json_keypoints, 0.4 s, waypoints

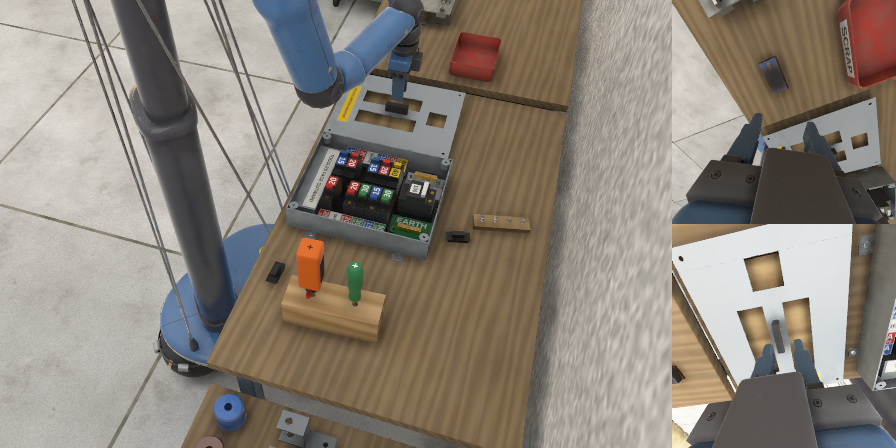R 447 4 96, 0 0 -100, -63 -77 0, 29. L 554 217 166, 0 0 -100, 29 -96 0, 60. Base. Camera -172 -1092 1102, 24 58 -78, 93 -38 0
{"right": {"points": [447.4, 4.4, 216.0, 462.7, 22.8, 95.9, 431.8, -15.1, 96.1]}, "left": {"points": [554.1, 217.2, 286.1, 565.8, 178.8, 166.2, 542.6, 255.5, 166.1]}, "base": [0.0, 0.0, 0.000]}

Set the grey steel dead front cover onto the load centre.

{"right": {"points": [452.4, 16.6, 207.6, 468.0, 35.6, 87.7, 437.0, -2.2, 87.6]}, "left": {"points": [553.7, 216.7, 286.4, 565.4, 178.3, 166.5, 542.2, 255.0, 166.4]}, "base": [-0.1, -0.1, 0.000]}
